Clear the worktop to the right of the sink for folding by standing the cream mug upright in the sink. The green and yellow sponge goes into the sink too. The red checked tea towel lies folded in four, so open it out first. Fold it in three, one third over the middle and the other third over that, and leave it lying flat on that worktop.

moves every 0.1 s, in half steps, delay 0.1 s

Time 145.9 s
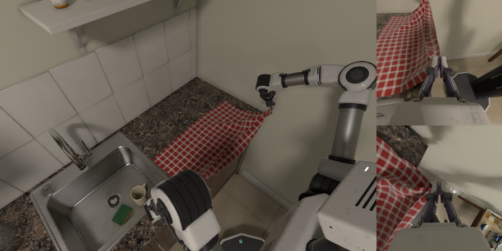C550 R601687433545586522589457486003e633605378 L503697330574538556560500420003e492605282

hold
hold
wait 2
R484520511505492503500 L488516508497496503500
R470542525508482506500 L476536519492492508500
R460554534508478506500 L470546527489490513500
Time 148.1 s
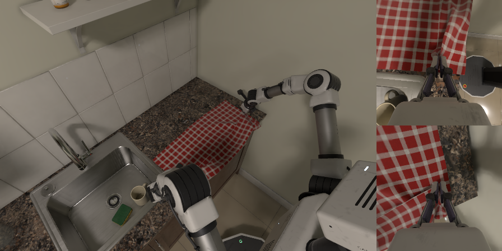C550 R575723458500591541584478549003e618621393 L485725347544572554578500437003e493617292

R496502501
hold
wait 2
R501498496
hold
hold
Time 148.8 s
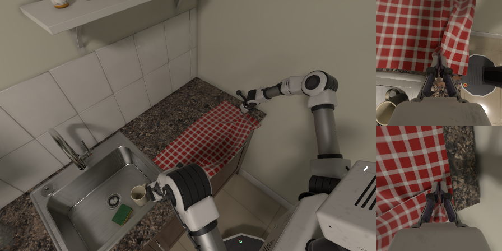C550 R574725459497591541582479553003e617623393 L484725348542573553578500438003e493618293

hold
hold
R490490507499498504500 L484490511503498497500
R480484518500496506500 L468484526509496493500
R477486521500496506500 L460488530509496493500
R478496518500496506500 L464496529507496496500
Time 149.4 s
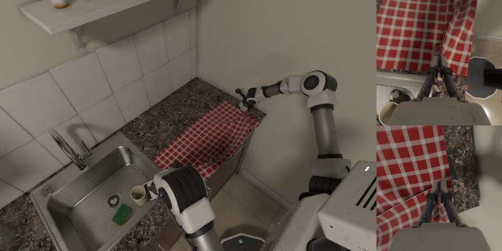C550 R572723462493591540582482554003e616623393 L480723351544570556579500439003e490619292

R481504516498496507500 L471502524
R487506514500496506500 L477504521502496499500
R491504507499496504500 L485504513
R496500499501498502500 L491502505
R501496496 L496500499
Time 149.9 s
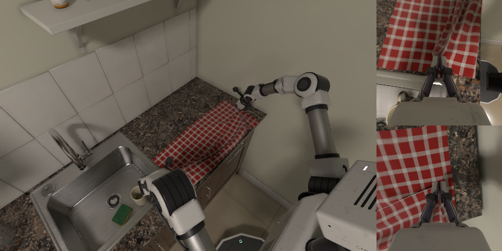C550 R568724466488591539581486557003e611625395 L474724357543569558580500440003e484623292

hold
hold
hold
R504496499 L501496496
R505494503 L499494496
R507490504 L499492496
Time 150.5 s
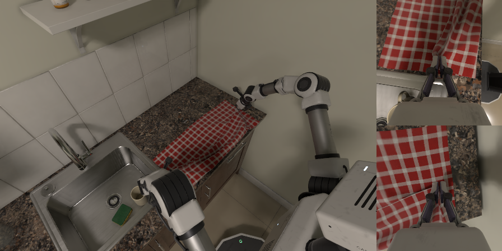C550 R568724466488591539581486557003e612625395 L474724357543569559580500441003e484623291

R509490502 L499492496
R509492502 L501492496
R507492504 L501494496
L499496496
hold
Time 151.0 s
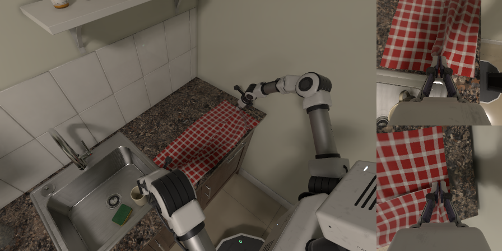C550 R570723468488591539581486557003e613625395 L473723357543569559580500441003e484623291

hold
hold
hold
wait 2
R505502488
R510508485500500500519
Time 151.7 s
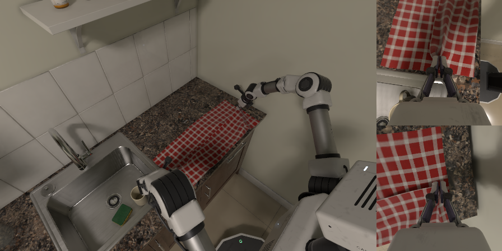C550 R570723468488591539581486557003e613625395 L473723357543569559580500441003e484623291

R514506490
R515504502500500500536
R517500510
R518502512500500500527
R517500510
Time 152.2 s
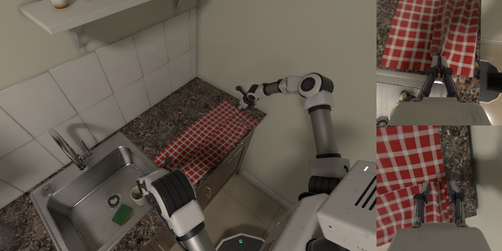C550 R573724468488591539581486557044e616627395 L473723357543569559580500441003e484623291

R514500506
R509498502
hold
hold
hold
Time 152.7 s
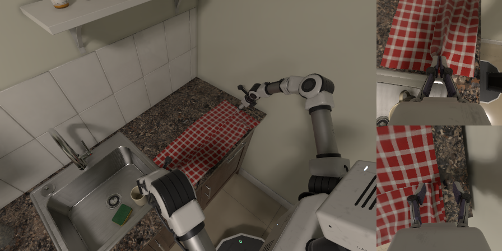C550 R576725471488591539581486557061e618628396 L473723357543569559580500441003e484623291

R506482492495534504508
R513468488488566508513
R516468483486582510500
R517480481486586510505 L501498496
R521496480488586510500
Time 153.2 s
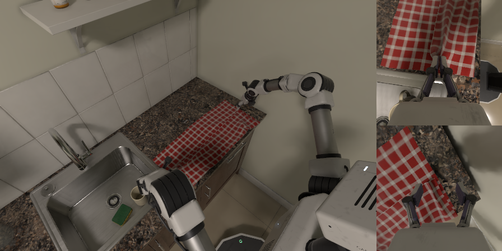C550 R578720469499594535598495518077e616625395 L473723357543568559580500441003e484623291

R523506477488584508504
R523508477490586507500
R520508476490584507505
R520510476490584509500
R518512476490576509500
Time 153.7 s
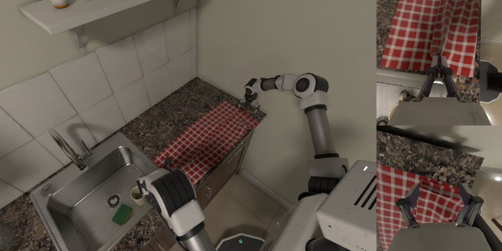C550 R583722464513597520584500446088e611626395 L473723357543569559580500441003e484623291

R512518482493548504500
R507522488498520501500
R502516491
R502508493
hold
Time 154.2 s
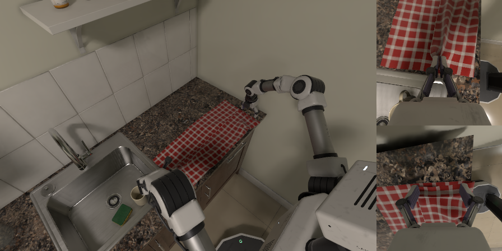C550 R585727462515598513565500424088e610629397 L473723357543569559580500441003e484622291

hold
hold
R498508494
R498518494
R498522494
R499518496
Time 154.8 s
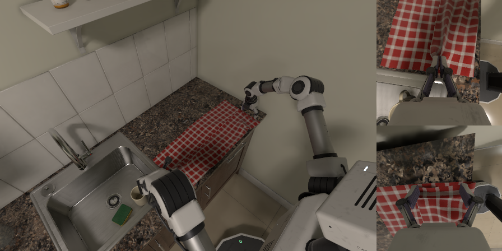C550 R585730461515598513565500424088e609631397 L473723357543569559580500441003e484623291

R498514494
R501510496
R501504496
hold
R504498501500496500500 L499500496
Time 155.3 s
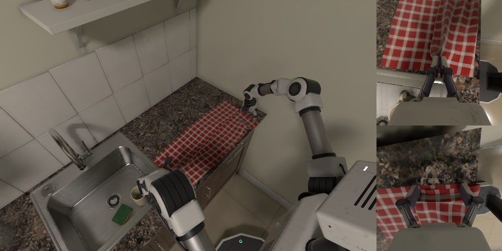C550 R585733461515598513565500424089e608632398 L473723357543568559580500441003e484622291

R508500506500492500500 L498500494
R510500508500490500500 L496502495
R510498508500488500500 L496502495
R510498508500488500500 L498502494
R508498508500490500500 L498500492
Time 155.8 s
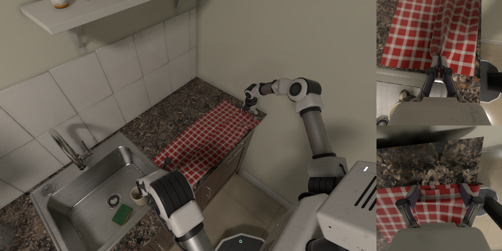C550 R587733463513598514570500429089e609633398 L473724356543568559580500440003e483623291

R505498505 L498500494
hold
hold
hold
R504486499500500500497
R502468499500500500490
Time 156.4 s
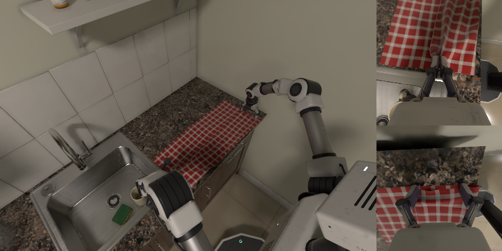C550 R588733465513598514573500432088e610634399 L472724356543568559580500441003e482623290

R488446495502500499490
R469432486500500500485
R442434470499504504500
R419446456496508509487
R394460440496514516500
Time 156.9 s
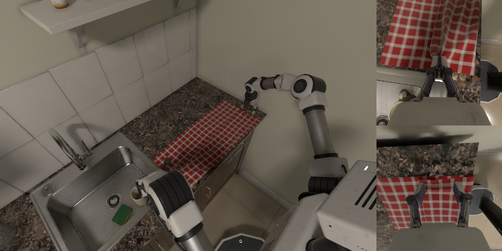C550 R582721463512598514573501431064e609627396 L472724356543568559580500441003e482623290

R376472428493518521489
R368478420494520524500
R369478418492518525489
R369478418492518525500
R368478420492520525489
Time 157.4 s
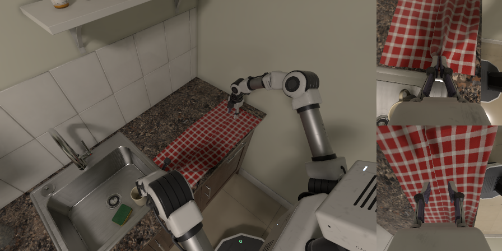C550 R552714446498600509561509421035e594616388 L472724356543569559580500440003e482623290

R366478421493520527500
R366480421493520527493
R372486419490518525500
R376496418488518524496
R378506418487516522500
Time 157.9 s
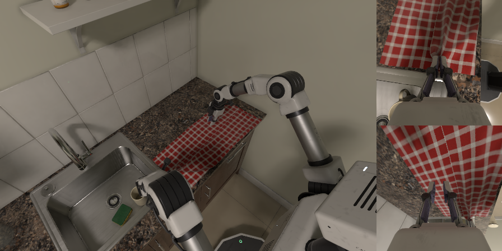C550 R519710426480598506545515412018e574610376 L472724356543569559580500440003e483623291

R380512417485516521497
R379516415485516521500
R379516415483516521500
R383516416483514521500
R381516417483514521496
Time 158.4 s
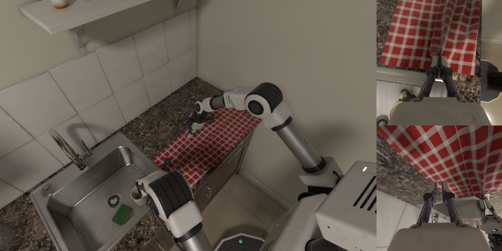C550 R488713406465594499529510405011e554614363 L472724356543569559580500441003e483623291

R382516419485516521500
R387518421485516521500
R405526433488512516500
R430534451492506510500
R454540469
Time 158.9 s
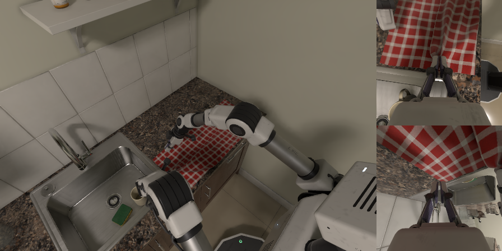C550 R460718387452587493516501401005e538624351 L472724356543568559580500441003e483623291

R470538481
R482528488
R492516492
hold
R501500498
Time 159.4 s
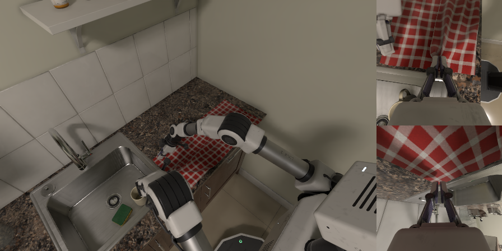C550 R452726382450586492515500401005e533633350 L472724356543568559580500441003e483623291

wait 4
R504498499
hold
R504498499
hold
hold
R504510499
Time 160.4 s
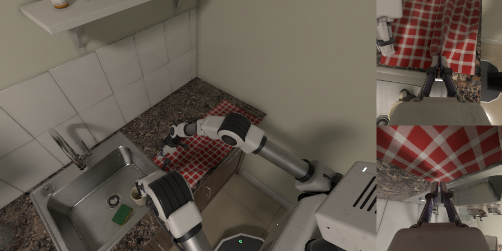C550 R452726382449586492515500401005e533633350 L472724356543568559580500441003e483623291

R504522499
R504524499
R502516499
R499506502 L504498499
R495502505 L504500501
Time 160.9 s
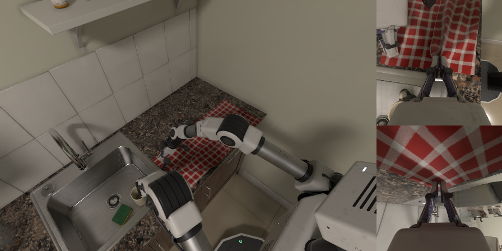C550 R452730383449586492515500401005e532636351 L472724356543568559580500441003e483623291

R489502513 L505502503
R484502519 L505502505
R483502521
R483502521 L505500503
R483502519 L507500502
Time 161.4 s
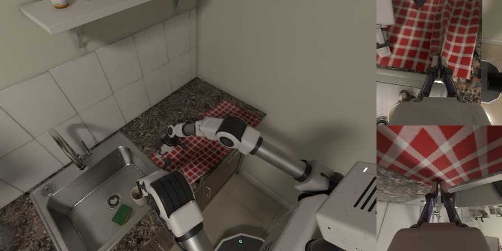C550 R448730387450586492515500401005e532641354 L473724357543568559580500441003e483623291

R484502519 L507500502
R491502513 L504500501
hold
hold
hold
hold
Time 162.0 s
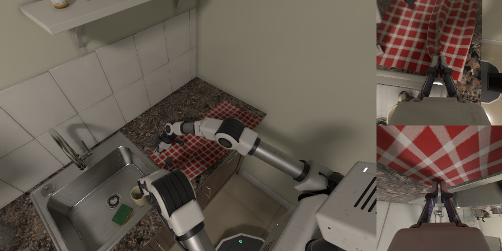C550 R445730390449586492515500401005e532647356 L474725357543568559580500441003e484624292

hold
L502498499
L502498501
hold
L502500499
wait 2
L498496501500500500517
L495494504500500500540
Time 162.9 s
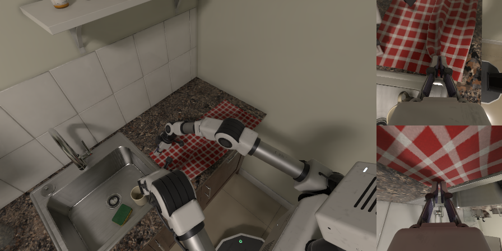C550 R445730390449586492515500401005e532647356 L474725357543568559580500441003e484624292

L493494506500500500540
L492496508500500500540
L493496506500500500526
L494496502
hold
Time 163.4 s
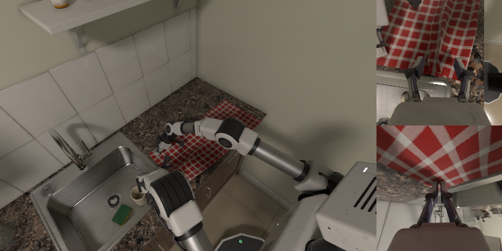C550 R445730390449586492515500401005e532647356 L472724359544569558580500440068e483625292

L499498498
hold
hold
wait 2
L501478489505508496493
L504462476509516493466
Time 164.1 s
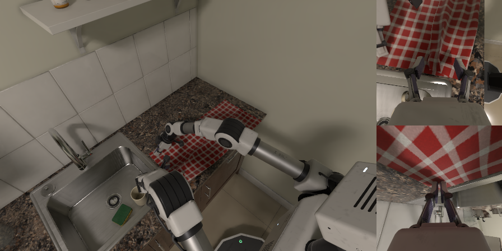C550 R445730390449586492515500401005e532647356 L471723359544568558580500440068e483624292

L510468470510518491500
L521486469510518491463
L526504472509516493500
L526516474507514494485
L519530484
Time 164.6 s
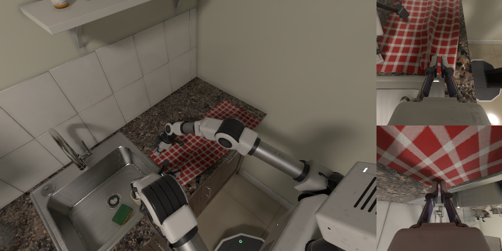C550 R445730390449586492515500401005e532647356 L475719352556560557571501429006e479622288

L509538493
L502540499
L500536500
L500528500
L502518499500500500504
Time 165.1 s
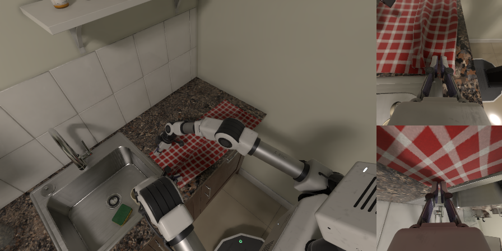C550 R445730390449586492515500401005e532647356 L476728351558559556569500427006e476629290

L502508499500500500504
L502502499
L502500499500500500497
hold
hold
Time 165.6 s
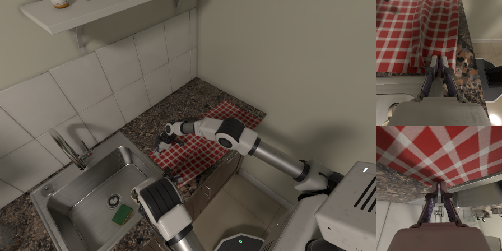C550 R445730390449586492515500401005e532647356 L477730351559559556569500427004e475631290

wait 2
L505500495
L510500491
L515500487
L521500486
L522500483
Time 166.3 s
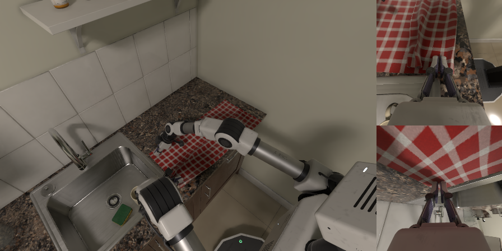C550 R445730390449586492515500401005e532647356 L478730350559559556569500427004e476631290

L522498483
L522498482
L522500483
L522500483
L522500483500500500500
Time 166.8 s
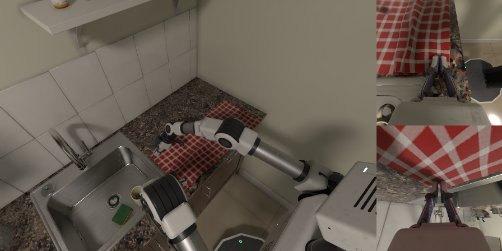C550 R445730390449586492515500401005e532647356 L483730346558559556569500428003e479628291

L515498487
hold
hold
hold
hold
hold
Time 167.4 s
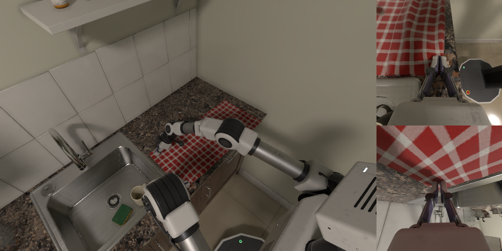C550 R445730390449586492515500401005e532647356 L486730344558559556569500428004e480627291

hold
R503486497 L502486499
R506466500500500500504 L500472500500500500504
R521442507 L498460499
R540430518502498499508 L496454499500500500504
R565436538512484497500 L492454502
R585452560525470491507 L488456508500500500508
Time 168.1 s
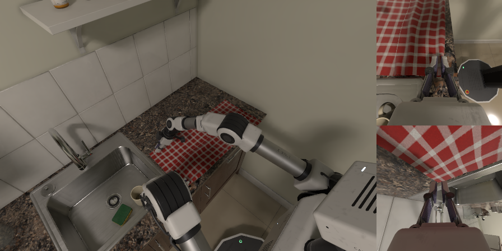C550 R449721392449586493515501401013e535638356 L485724344558559556569500428008e482621289

R600470576533458485500 L474466520499496502500
R608482584538452481506 L459472532497492503510
R612486589540448481500 L447480542495488504500
R614486591543446482507 L442482547495486505510
R614484591545446481500 L443484549495486505500
